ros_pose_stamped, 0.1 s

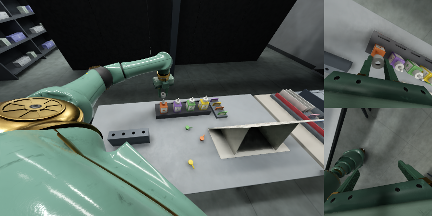R 200 -583 439, 0 0 -100, 0 -100 0, 110. L 502 367 185, -1 1 -100, 85 -53 -2, 33. Base. Head 39 49. Camera 106 50 636, 51 42 -75, 63 -77 0
right_pose: {position: {x: 0.2000, y: -0.5832, z: 0.4390}, orientation: {x: 1.000, y: 0.000, z: -0.002, w: 0.001}}
right_gripper: {position: 0.1100}
left_pose: {position: {x: 0.5022, y: 0.3668, z: 0.1850}, orientation: {x: -0.875, y: -0.485, z: 0.003, w: 0.007}}
left_gripper: {position: 0.0328}
base: {forward: 0.0000, left: 0.0000, turn_left: 0.000}
head: {pan: 0.686, tilt: 0.851}

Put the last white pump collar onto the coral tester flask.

right_pose: {position: {x: 0.1996, y: -0.5834, z: 0.4390}, orientation: {x: 1.000, y: 0.000, z: -0.001, w: 0.000}}
left_pose: {position: {x: 0.5025, y: 0.3669, z: 0.1856}, orientation: {x: -0.875, y: -0.484, z: 0.003, w: 0.007}}
left_gripper: {position: 0.0227}
base: {forward: -0.0001, left: 0.0001, turn_left: 0.000}
head: {pan: 0.685, tilt: 0.850}
